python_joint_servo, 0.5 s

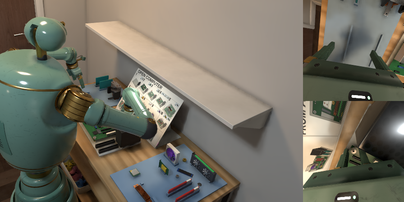R joints 67 34 -75 101 100 -111 164, 464 -144 43, 0 0 -100, -90 -44 0, 30. L joints 50 64 -45 118 96 -104 67, 467 320 123, 25 -4 -97, -17 -98 0, 110. Torso joints 299. Base. Camera -404 -942 964, 68 51 -53, 66 -75 11
right.servo_j([1.166, 0.586, -1.310, 1.763, 1.739, -1.940, 2.860])
right.gripper.move(0.030)
left.servo_j([0.868, 1.110, -0.789, 2.063, 1.680, -1.815, 1.176])
left.gripper.move(0.110)
torso.move(0.299)
base.move(0.000, 0.000, 0.000)

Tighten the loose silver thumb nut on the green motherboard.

right.servo_j([1.169, 0.588, -1.306, 1.771, 1.749, -1.950, 2.763])
right.gripper.move(0.022)
